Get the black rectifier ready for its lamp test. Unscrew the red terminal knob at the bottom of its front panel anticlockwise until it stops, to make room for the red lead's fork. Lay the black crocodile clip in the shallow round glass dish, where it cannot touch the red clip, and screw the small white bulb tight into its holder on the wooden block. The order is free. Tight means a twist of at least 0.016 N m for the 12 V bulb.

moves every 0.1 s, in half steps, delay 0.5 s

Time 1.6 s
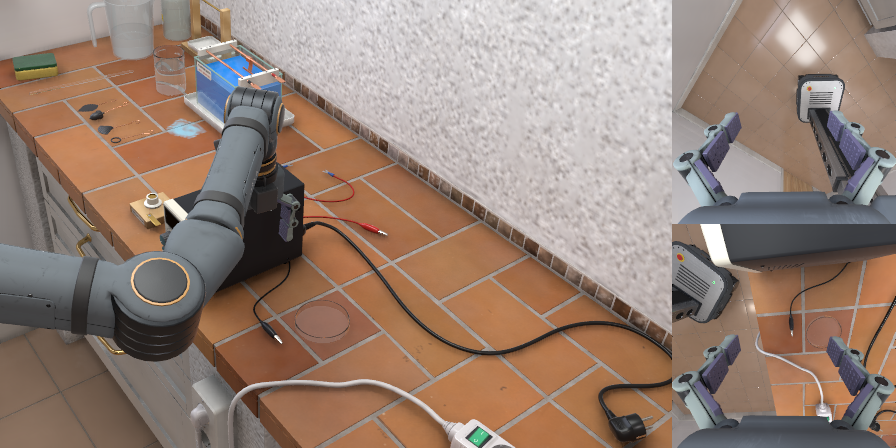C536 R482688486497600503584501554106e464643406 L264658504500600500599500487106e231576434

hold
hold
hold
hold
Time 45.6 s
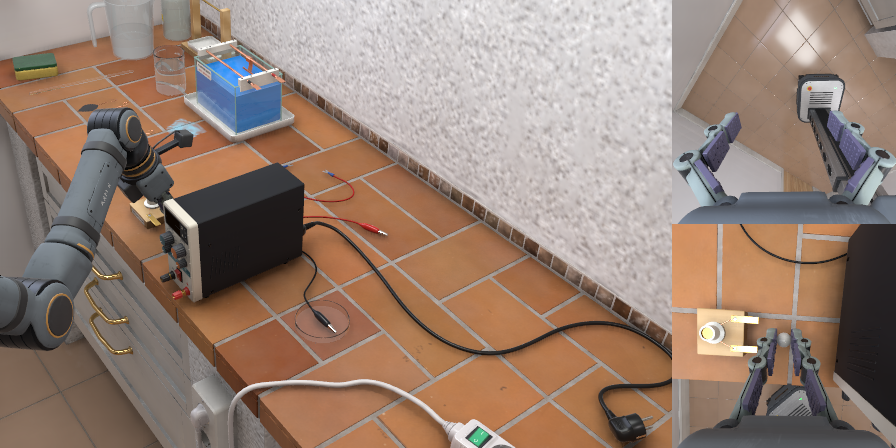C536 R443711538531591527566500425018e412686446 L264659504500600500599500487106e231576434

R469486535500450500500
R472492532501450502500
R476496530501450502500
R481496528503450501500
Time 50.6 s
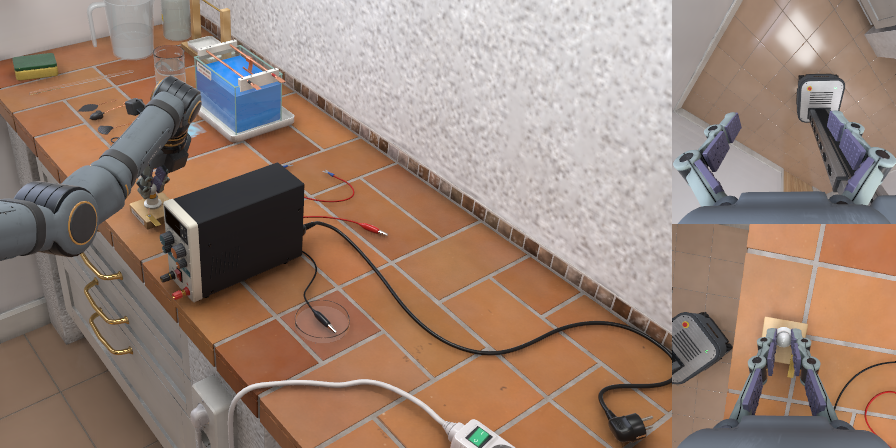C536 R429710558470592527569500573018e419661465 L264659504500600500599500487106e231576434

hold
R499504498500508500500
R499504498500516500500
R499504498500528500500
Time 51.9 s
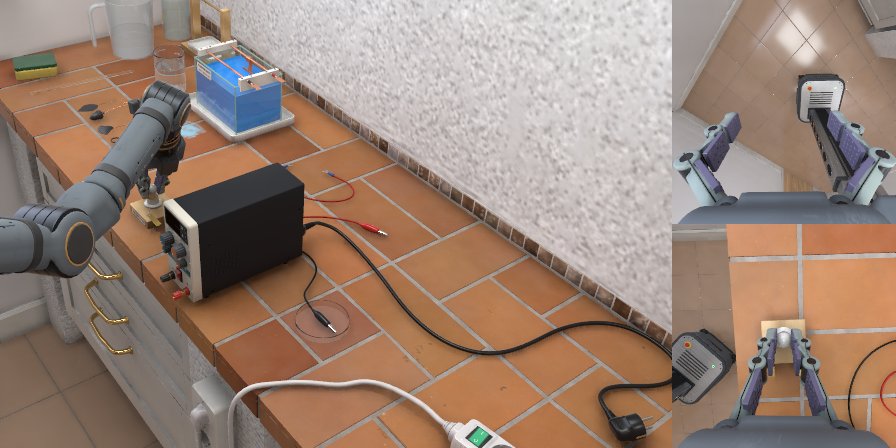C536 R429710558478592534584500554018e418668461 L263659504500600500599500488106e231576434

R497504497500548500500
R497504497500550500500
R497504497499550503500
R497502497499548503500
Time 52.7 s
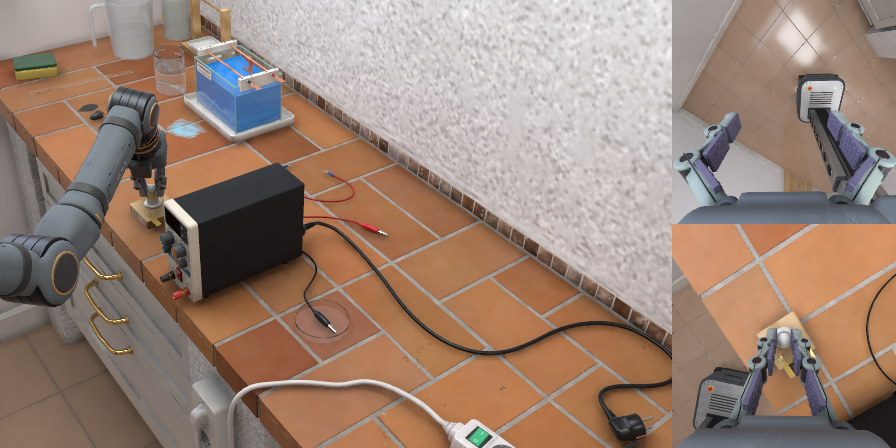C536 R429710558498591541600499506018e412677457 L263659504500600500599500487106e231576434

hold
hold
hold
R498502496498508501500
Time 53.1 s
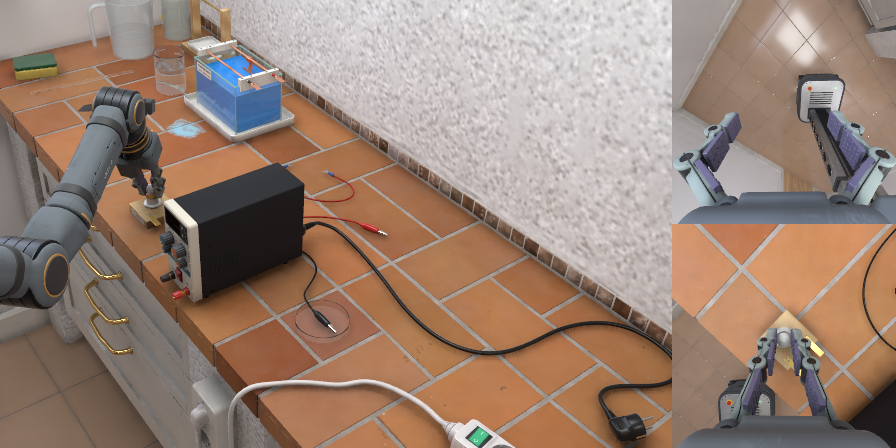C536 R429710558507591540598500482018e409678457 L263659504500600500599500487106e231576434

R498502496498516501500
R498502496500530500500
R497502499500540500500
R497502499501546502500
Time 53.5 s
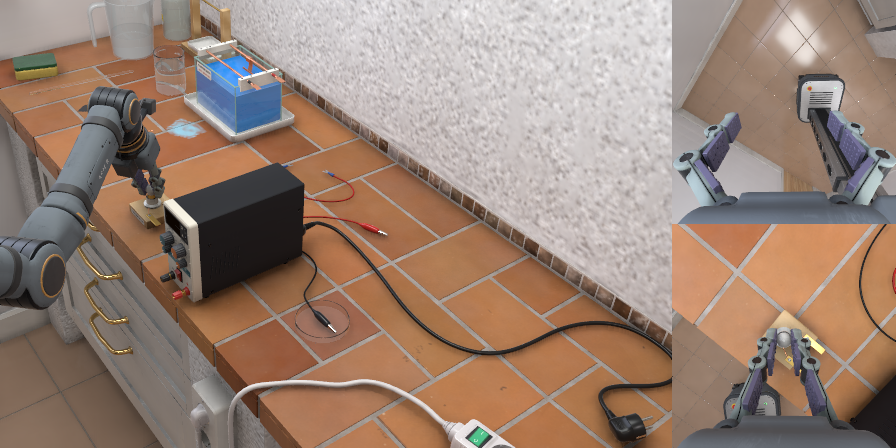C536 R429710557510591540597500477018e408678457 L264659504500600500599500487106e231576434

R497502499501550502500
R497502499501550502500
R497502499500550500500
R497502499498550501500
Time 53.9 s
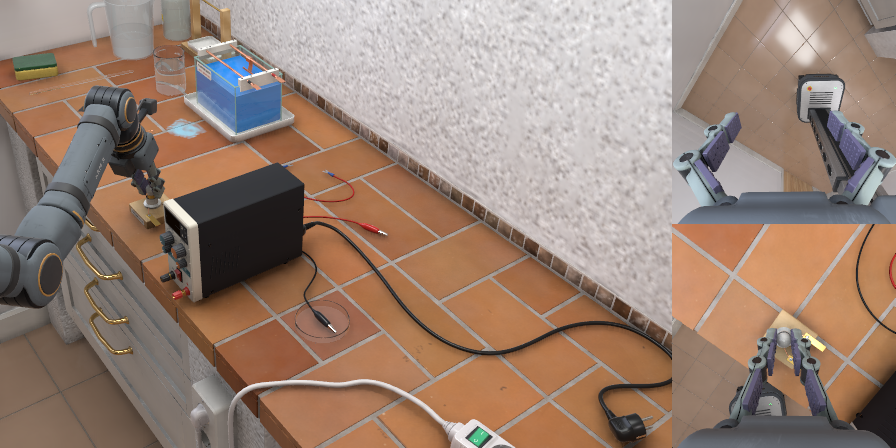C536 R428710557513591539595500468018e407678457 L263659504500600500599500487106e231576434

R497504499500552500500
R499502498501552502500
R499502498501552502500
R499502498501550502500
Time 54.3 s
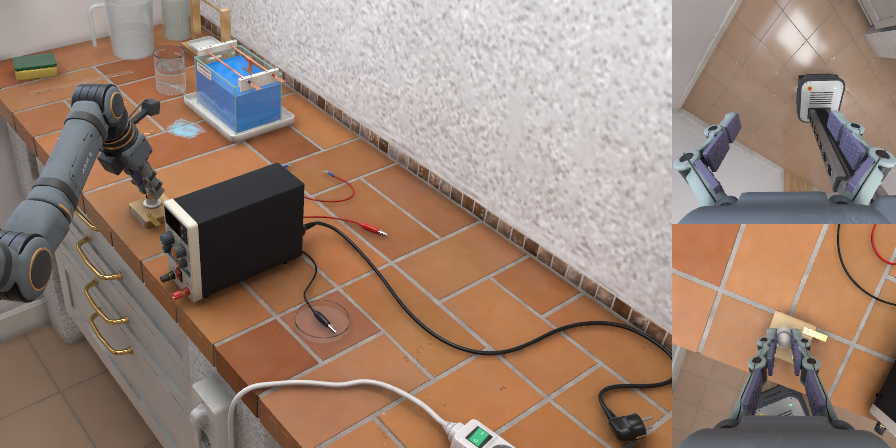C536 R428710558522591534584500445018e403677459 L263659504500600500599500487106e231576434

R498502501500550500500
R498502501500550500500
R498502501501550502500
R500502500501544502500
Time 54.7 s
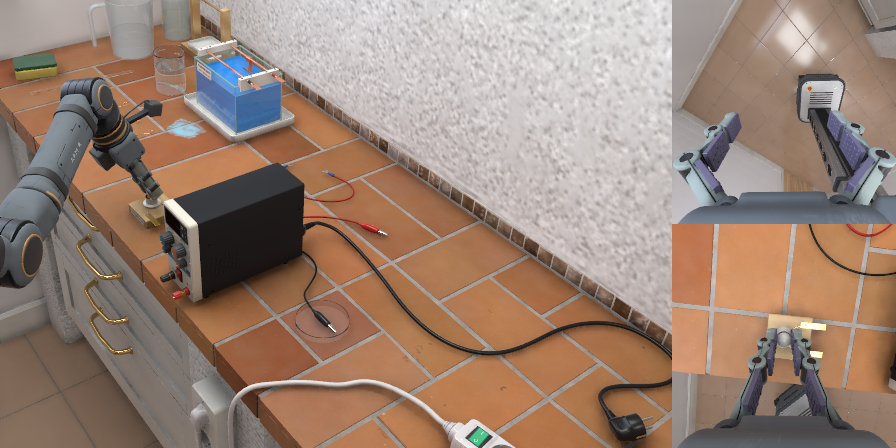C536 R428710558531591527566500425018e400674463 L263659504500600500599500487106e231576434

R500502500501536502500
hold
hold
hold
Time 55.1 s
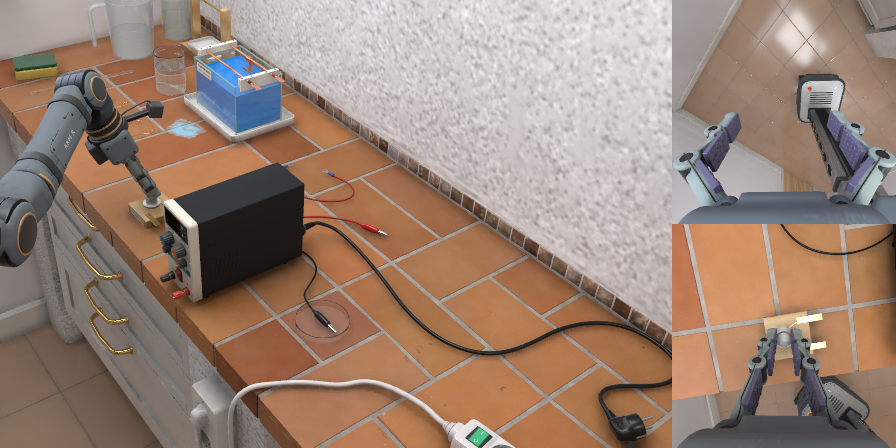C536 R428710558537591518544500410018e398668467 L263659504500600500599500487106e231576434

hold
hold
hold
R500500496500500500510
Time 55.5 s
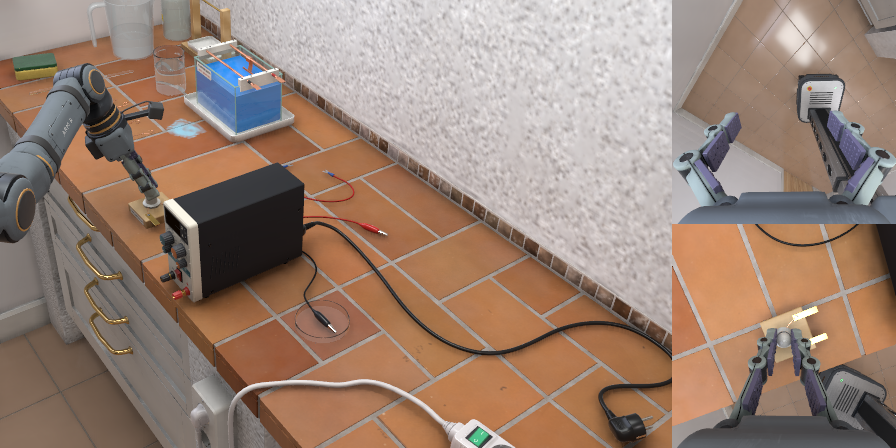C536 R428710558540591511527500404018e397661471 L263659504500600500599500487106e231576434

hold
hold
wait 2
R500496496501492502500
R501496497501484502500
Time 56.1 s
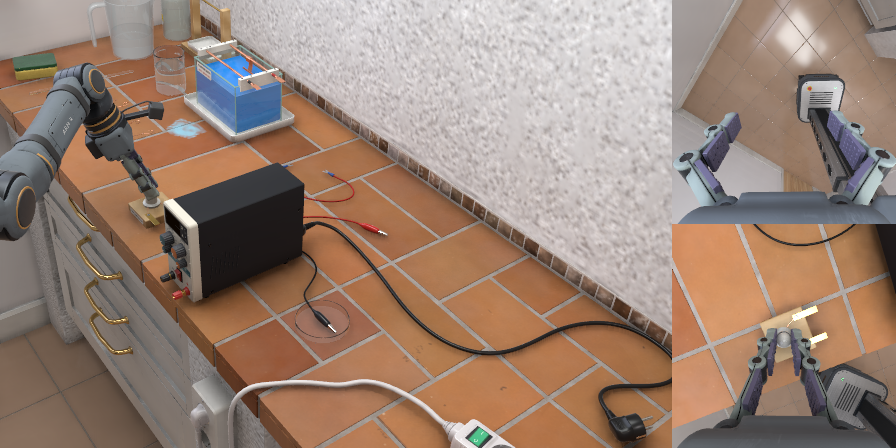C536 R428710558540591511526500403018e397661471 L263659504500600500599500488106e231576434

R502498495500470500500
R502498495500458500500
R501500493500450500500
R502500495500446500500
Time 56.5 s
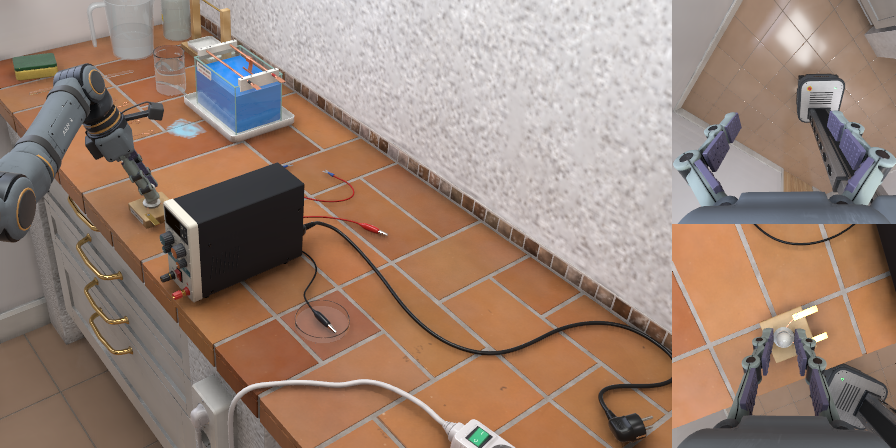C536 R428711558540591510526500403028e397661471 L263659505500600500599500488106e231576434

R503500497500446500500
R503500497500446500500
R501498497500446500500
R503496497500446500500
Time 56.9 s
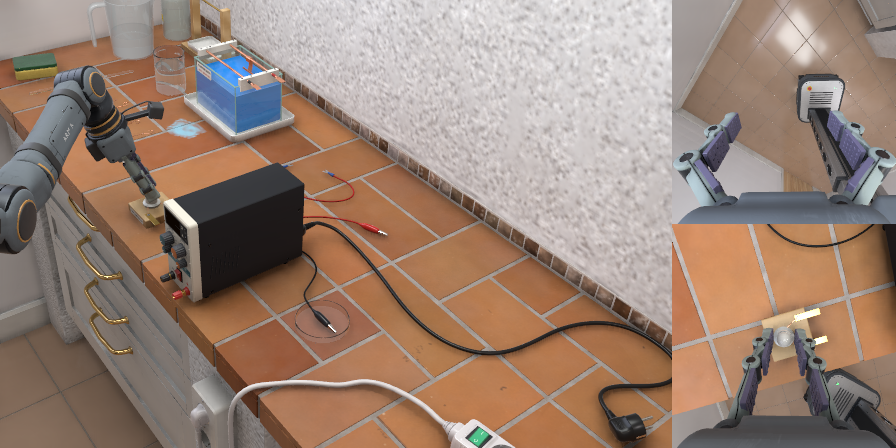C536 R427711558538591515538500407028e397666468 L263659505500600500599500487106e231576434

R503496497500446500500
R503496497500446500500
R503496497500446500500
R503498497500446500500
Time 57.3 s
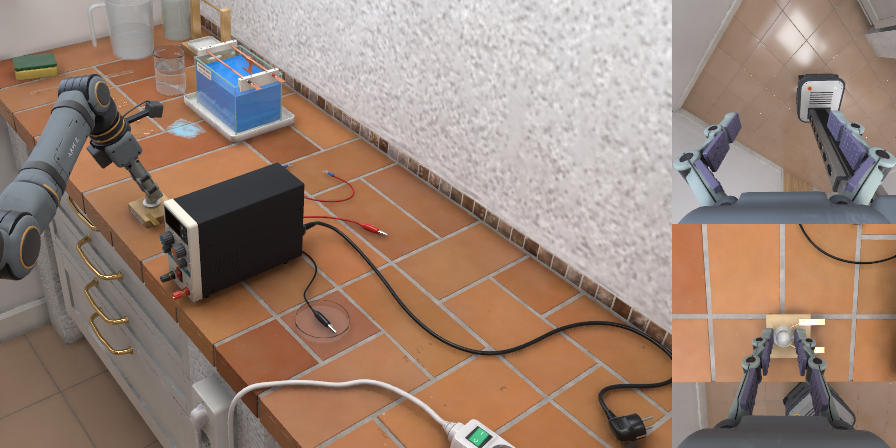C536 R428711558532591525563500422028e399672464 L263659504500600500599500487106e231576434

R503498497501446502500
R503500497501444502500
R503498497501444502500
R501498497500444500500
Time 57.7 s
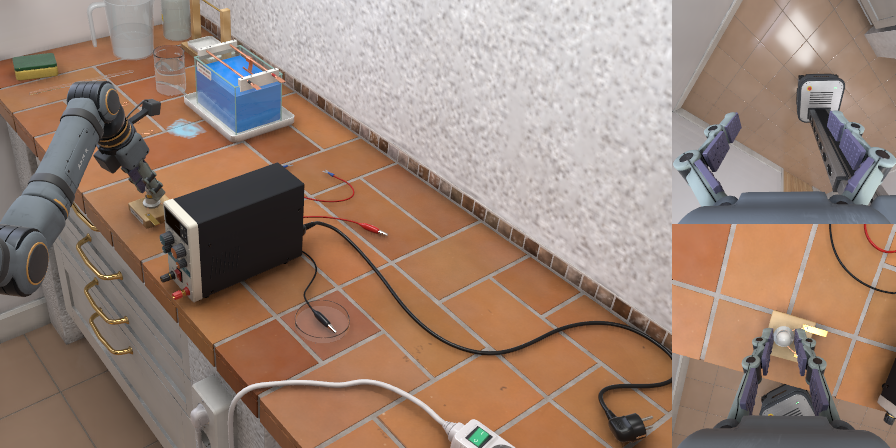C536 R428710558523591533582500443028e402676460 L263659504500600500599500487106e231576434

R501498497502446499500
R501498497502446499500
R504498498501446502500
R504496498501446502500
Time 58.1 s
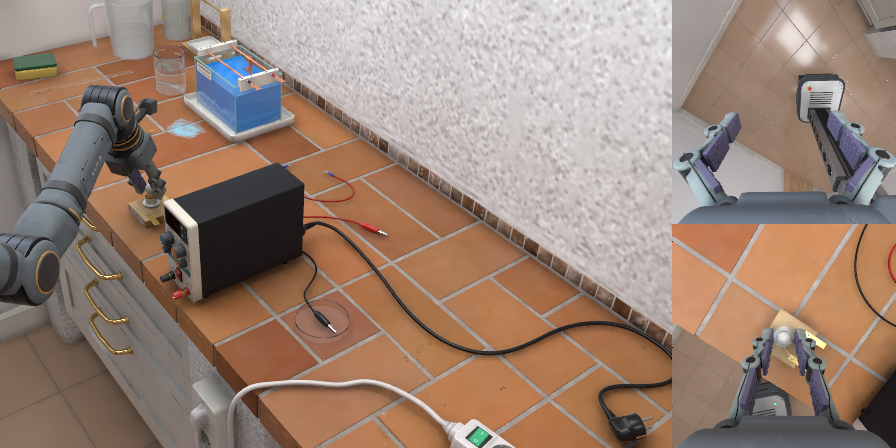C536 R428710558512592538595500469028e406678458 L263659504500600500599500487106e231576434

R502498499501446502500
R502496499500446500500
R501498497500446500500
R501496497500446500500
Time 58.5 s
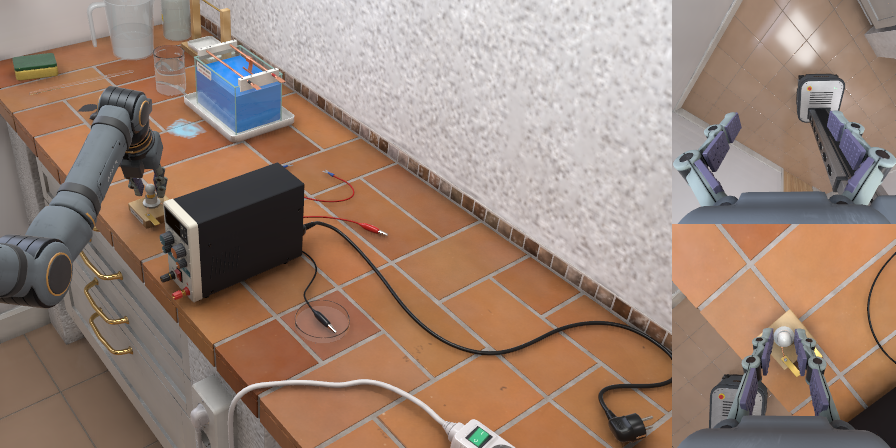C536 R428711558501591540600500499028e411677457 L264659504500600500599500487106e231576434

R503496497500446500500
R503496497500446500500
R503496497500446500500
R501496497500446500500
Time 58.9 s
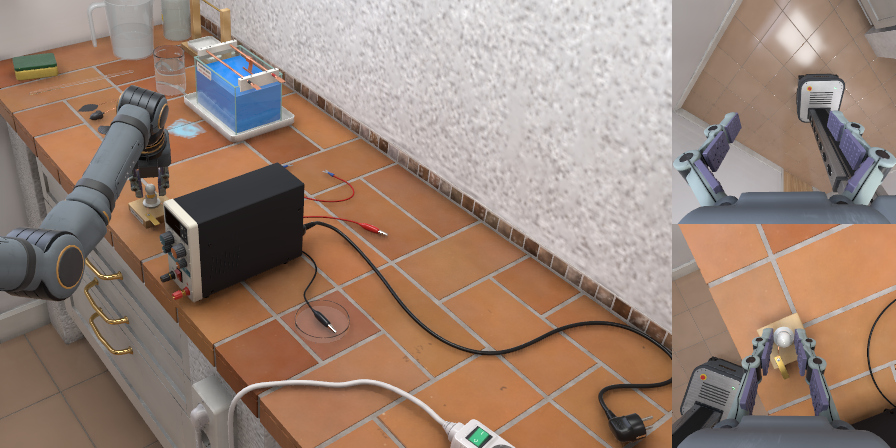C536 R428711558489591539596500527028e415674458 L264659504500600500599500487106e231576434

R501496497501454502500
R500496496500462500500
R500498496502476499500
hold
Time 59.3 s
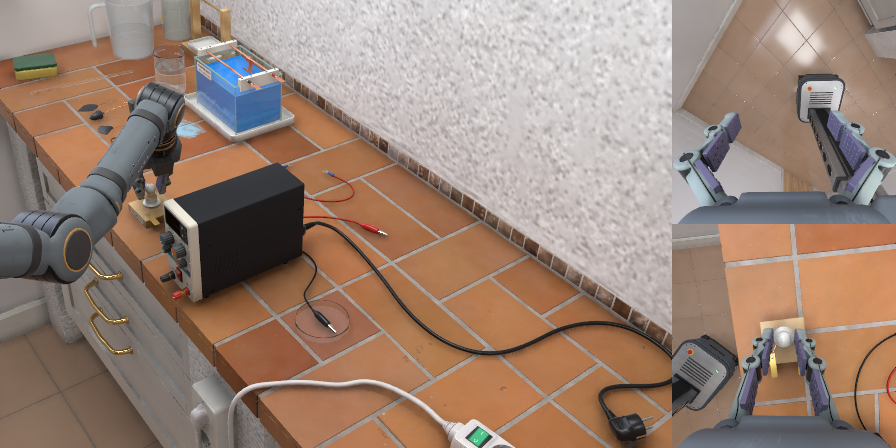C536 R429710558478592534584500554028e417669461 L264659504500600500599500487106e231576434

hold
hold
hold
hold
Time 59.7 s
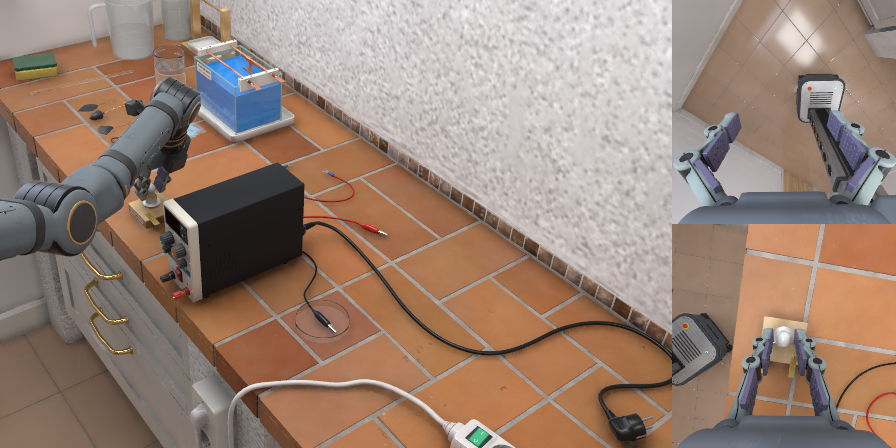C536 R429710558470591527567501574028e418660466 L264659505500600500599500487106e231576434

R498498496500500500488
hold
hold
hold
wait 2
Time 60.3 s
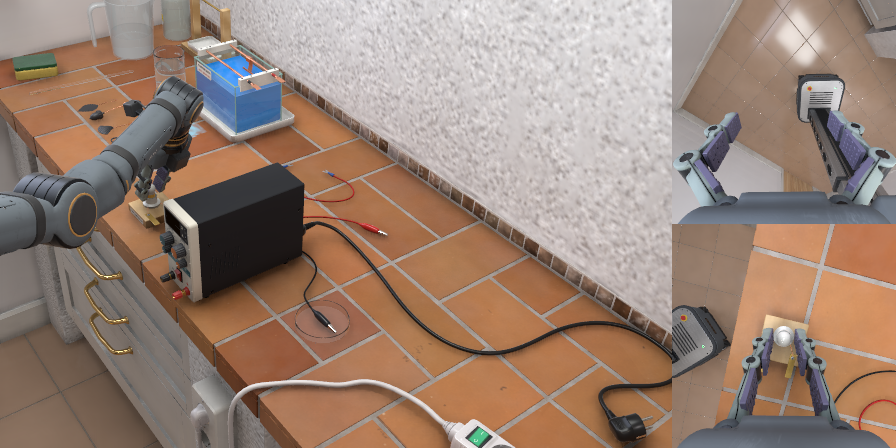C536 R429710558469591526563500578028e419659466 L264659504500600500599500487106e231576434

hold
R501498497
R501500497500504500500
R500498496500512500500
R500498496500524500500
R498498494500536500500
R498498494500544500500
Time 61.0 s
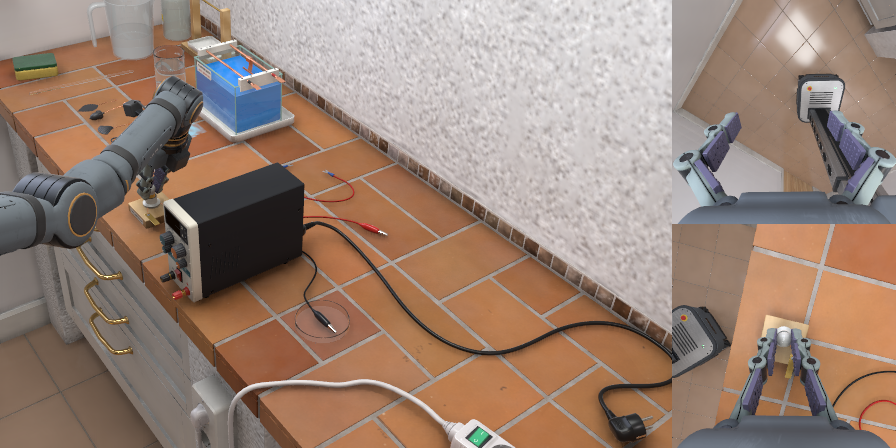C536 R429711558469591526563500578017e418659466 L264659504500600500599500487106e231576434

R497498493501550502500
R497498493501552502500
R496500495501554502500
R497500497500552500500
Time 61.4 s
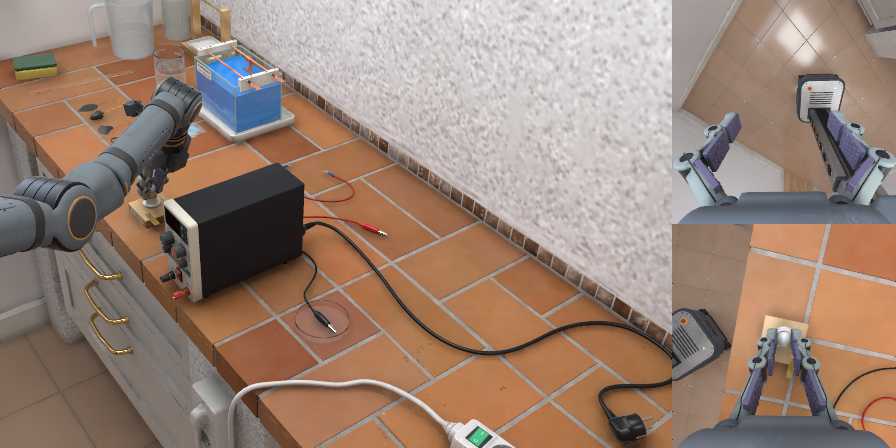C536 R429711558470591527567500574017e418661466 L264659504500600500599500487106e231576434

R497500497500552500500
R497500497500552500500
R497498497500552500500
R497498497500552500500
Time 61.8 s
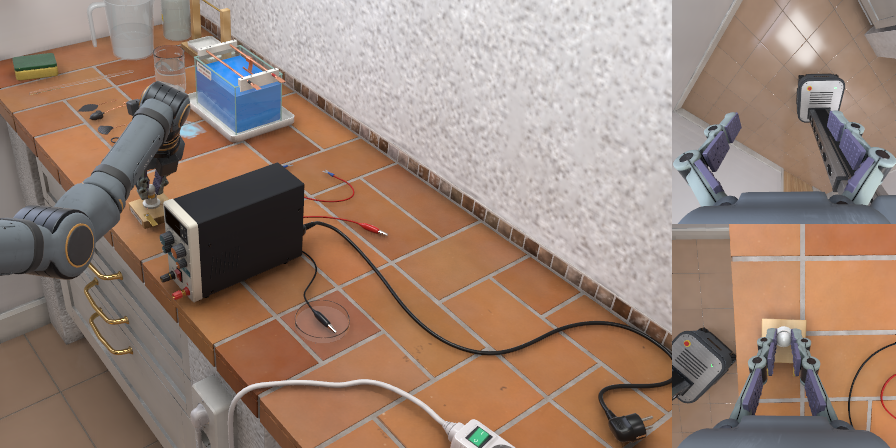C536 R429711557477591534583500556017e417669461 L264659504500600500599500487106e231576434

R497498497500552500500
R497498499501552502500
R499500498501554502500
R499500498500554500500
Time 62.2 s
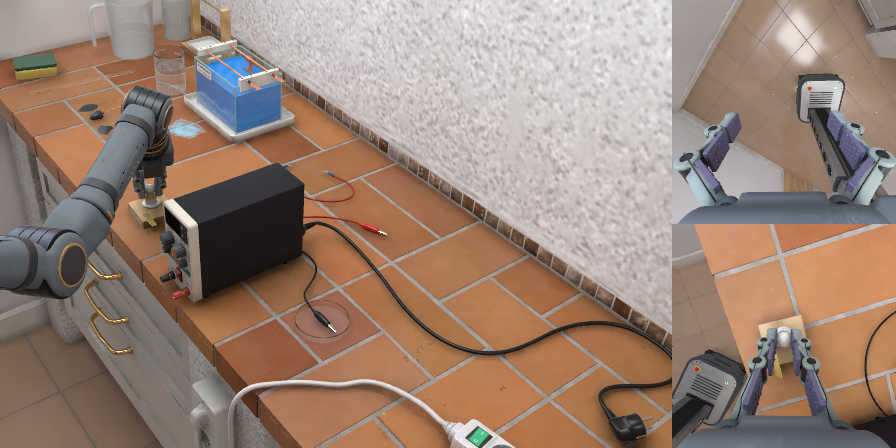C536 R428711557488591539595500530017e415674458 L264659504500600500599500487106e231576434

R499500498500554500500
R497500499500552500500
R497500499500552500500
R498502501500552500500
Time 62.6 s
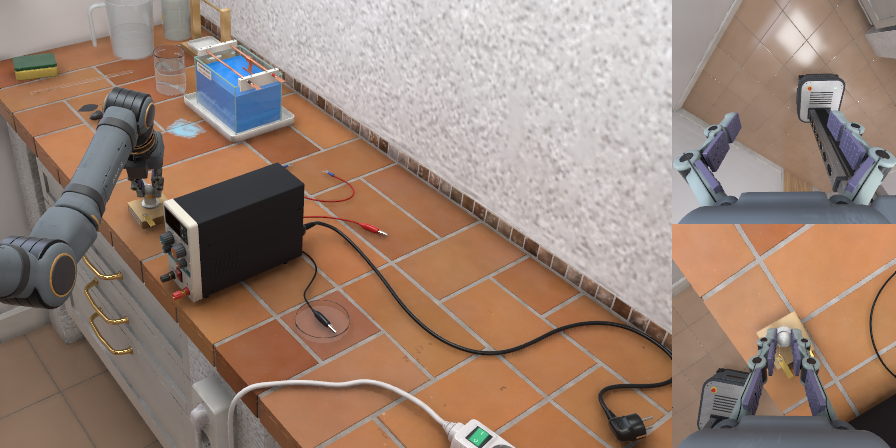C536 R428711557499591541600500502017e411677456 L264659504500600500599500488106e231576434

R498500501501552502500
R498500501501552502500
R498500501501552502500
R498500501500552500500
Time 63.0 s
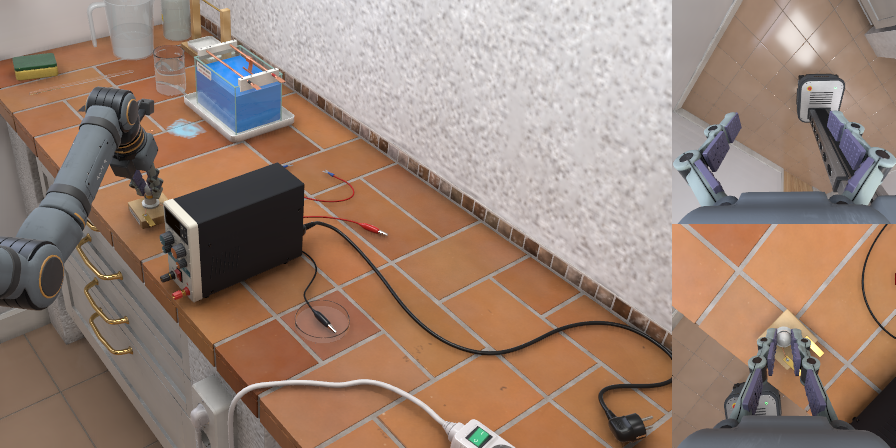C536 R428711557511591539596500474017e407678457 L263659504500600500599500487106e231576434

R500498500500552500500
R500498500500552500500
R500498500501552502500
R500498500501552502500
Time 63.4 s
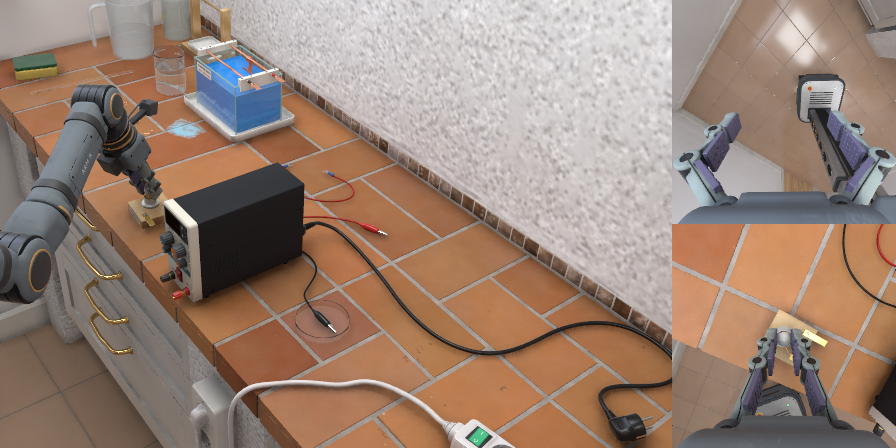C536 R427711558521591535585500448017e403677459 L263659504500600500599500487106e231576434

R500498500500552500500
R498498501500552500500
R498498501500552500500
R500498500500548500500
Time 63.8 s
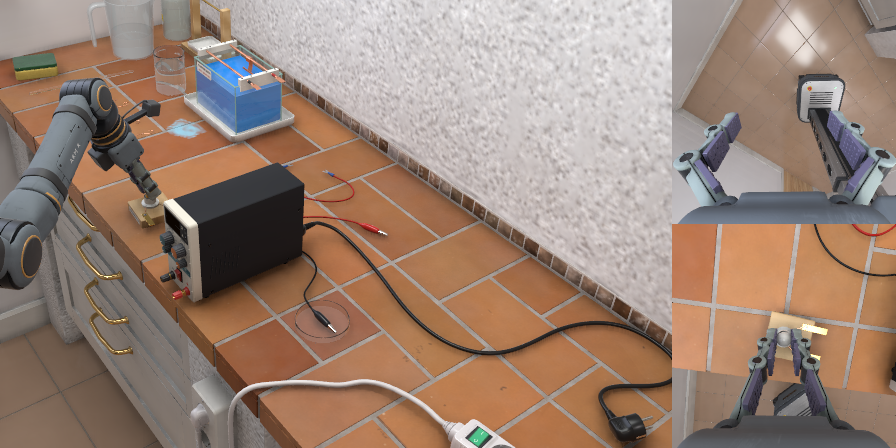C536 R427711558530591527568500426017e399674463 L263659504500600500599500488106e231576434

R500498500501542502500
R500498500500530500500
hold
hold
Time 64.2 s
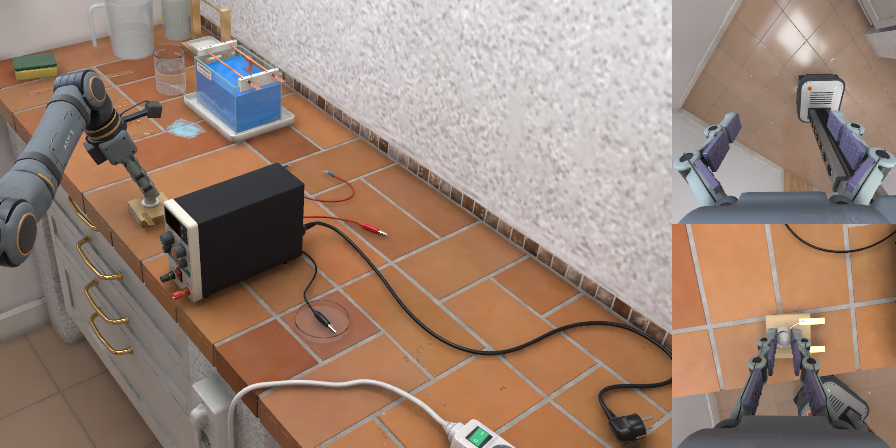C536 R427711558537591518544500410017e397667467 L263659504500600500599500487106e231576434

hold
hold
hold
hold
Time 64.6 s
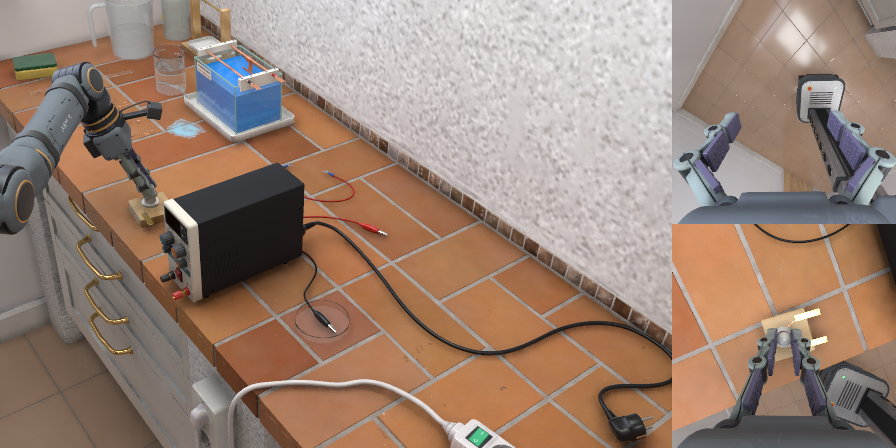C536 R427711559540591509522500402017e397658473 L263659504500600500599500487106e231576434

hold
R502498495
hold
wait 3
R502498495501500502510
